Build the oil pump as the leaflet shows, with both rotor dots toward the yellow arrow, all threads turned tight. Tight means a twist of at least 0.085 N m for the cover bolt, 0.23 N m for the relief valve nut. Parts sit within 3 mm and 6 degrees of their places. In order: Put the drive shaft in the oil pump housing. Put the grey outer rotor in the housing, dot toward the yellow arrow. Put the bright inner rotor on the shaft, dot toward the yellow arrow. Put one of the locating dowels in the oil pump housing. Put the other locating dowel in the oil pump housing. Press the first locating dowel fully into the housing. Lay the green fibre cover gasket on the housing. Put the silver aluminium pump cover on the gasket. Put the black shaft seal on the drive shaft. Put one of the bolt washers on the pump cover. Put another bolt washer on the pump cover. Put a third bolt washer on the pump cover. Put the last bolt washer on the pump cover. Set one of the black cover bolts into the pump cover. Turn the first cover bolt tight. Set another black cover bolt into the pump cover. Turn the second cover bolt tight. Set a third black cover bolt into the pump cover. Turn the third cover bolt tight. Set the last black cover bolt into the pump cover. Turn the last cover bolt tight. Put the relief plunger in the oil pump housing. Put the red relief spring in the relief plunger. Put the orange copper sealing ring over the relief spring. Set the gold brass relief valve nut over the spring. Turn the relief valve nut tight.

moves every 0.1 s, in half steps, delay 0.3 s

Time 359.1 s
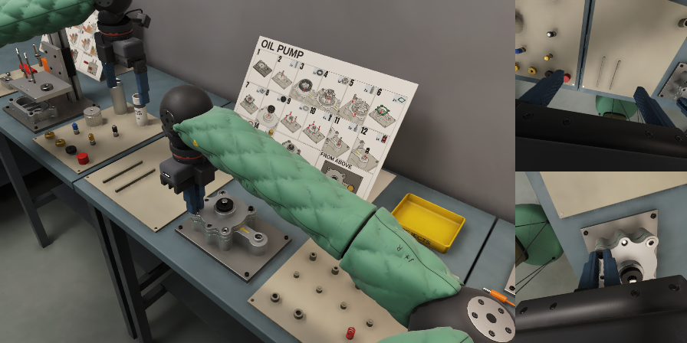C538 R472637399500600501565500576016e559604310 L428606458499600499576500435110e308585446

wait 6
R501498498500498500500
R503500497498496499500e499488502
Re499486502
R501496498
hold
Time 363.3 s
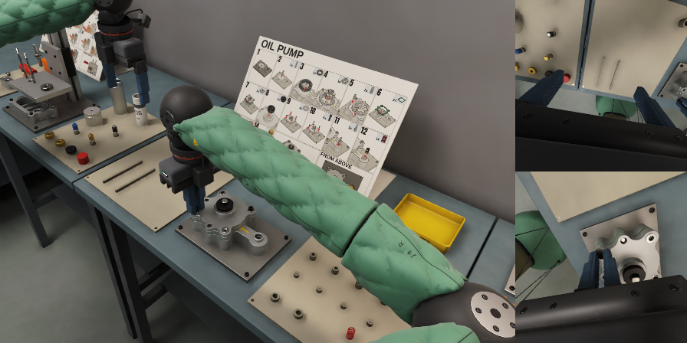C538 R472637399500600500576500565009e559602310 L428606458499600499576500435110e308585446

R499496498500532500500
R499496498500532500500
R499496498500532500500
R501496498500532500500
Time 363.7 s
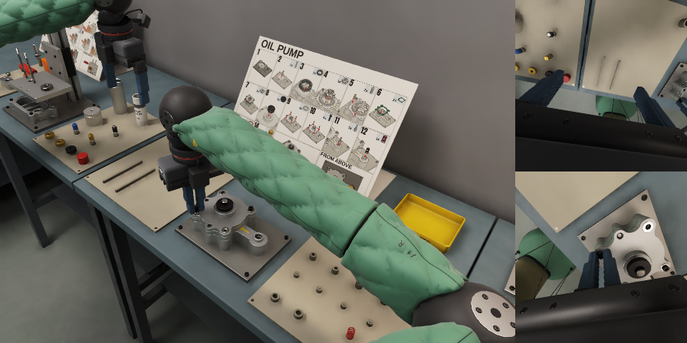C538 R472637399500600500589500546009e559601310 L428606458499600499576500435110e308585446

R501498498500532500500
R501498498500532500500
R501498498502532501500
R501498498502532501500
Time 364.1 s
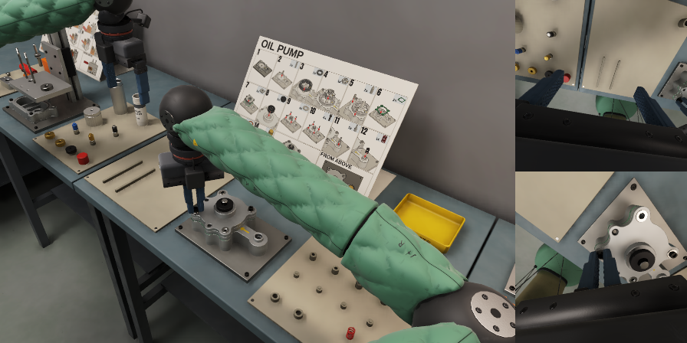C538 R473637398500600500597500524009e559601310 L428606458499600499576500435110e308585446

R501498498500532500500
R501498498500532500500
R499498498501532498500
R499498498501526498500
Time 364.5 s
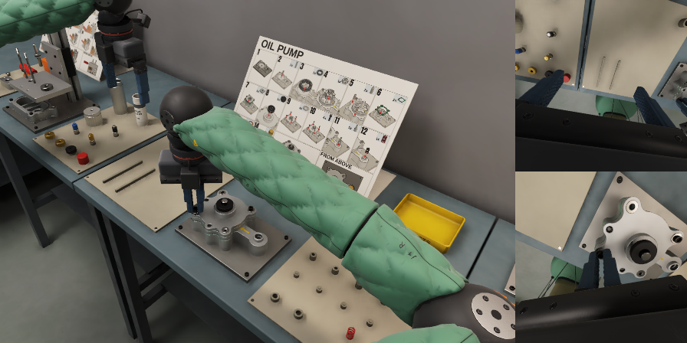C538 R473637398500600500600500501009e559602310 L428606458499600499576500435110e308585446

hold
hold
hold
R499498498500516500500
